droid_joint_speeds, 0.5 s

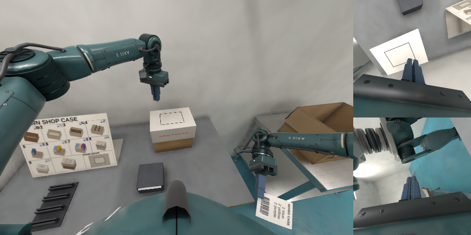R joints 82 58 -124 91 -42 98 -47, 238 -283 183, -87 36 -34, 31 -15 -94, 0. L joints 102 15 -98 60 -78 92 20, 574 92 356, 0 1 -100, 42 91 0, 4. Torso joints 473. Base. Head 0 42. Camera 113 0 648, 74 0 -67, 0 -100 0

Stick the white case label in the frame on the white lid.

[0.08, 0.20, 0.20, 0.17, 0.30, -0.69, 0.59, 1.00, -0.03, -0.37, -0.04, -0.63, 0.03, 0.04, 0.83, 1.00, 0.000, 0.000, 0.000, 0.000, 0.00, 0.00]
